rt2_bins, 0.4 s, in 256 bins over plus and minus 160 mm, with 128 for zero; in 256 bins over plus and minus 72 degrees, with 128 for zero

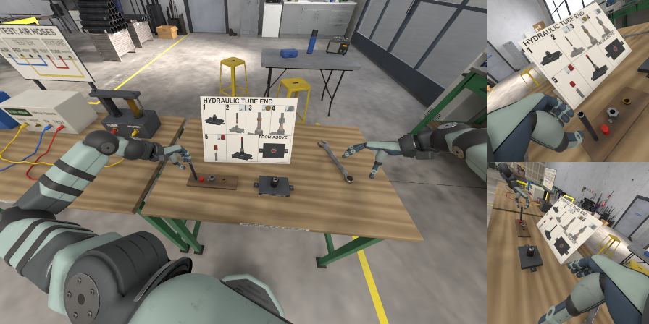R 594 -161 201, -34 24 -91, 57 82 0, 81, tips 13 -10 103, 18 89 104, 3 89 105, -11 90 102. L 404 424 115, 7 -37 -93, -98 -18 0, 27, tips 13 -20 104, 18 -60 105, 3 -60 105, -11 -59 102. Base. Head 25 49. Camera 124 35 613, 59 28 -76, 43 -90 0

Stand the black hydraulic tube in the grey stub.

0 128 128 128 128 128 128 0 128 128 128 128 128 128 128 128 128 128 128 128 132 116 125 128 128 128 190 128 131 129 128 128 129 128 130 128 128 128 128 128 128 128 128 128
